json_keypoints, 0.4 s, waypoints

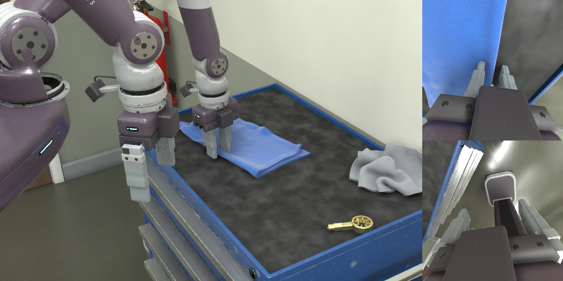R 344 64 225, 0 0 -100, 0 -100 0, 94. L 310 491 21, 2 3 -100, -59 -80 -3, 30. Camera 685 -619 708, -29 82 -49, 95 30 -6
{"right": {"points": [344.6, 64.5, 345.1, 344.3, 121.3, 224.9, 344.3, 7.3, 225.2]}, "left": {"points": [308.2, 486.9, 141.2, 295.2, 470.3, 20.5, 325.2, 510.8, 22.2]}}

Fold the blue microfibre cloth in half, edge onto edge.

{"right": {"points": [344.7, 64.5, 345.0, 344.5, 121.1, 224.8, 344.5, 7.1, 225.2]}, "left": {"points": [309.0, 488.1, 164.1, 294.8, 469.7, 43.3, 327.3, 513.5, 45.1]}}
